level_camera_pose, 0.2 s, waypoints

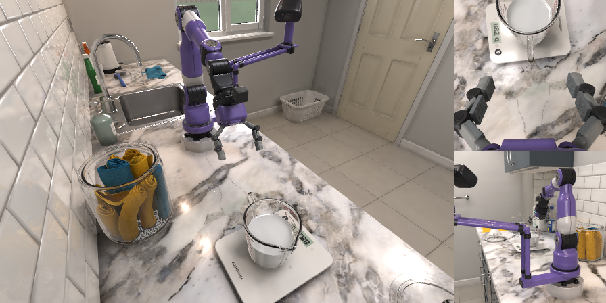R 25 305 417, 24 78 -58, -92 -1 -39, 82. Camera 498, -2 58 82, 100 3 0
R506576354524578442408499461082

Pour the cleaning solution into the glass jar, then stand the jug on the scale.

done
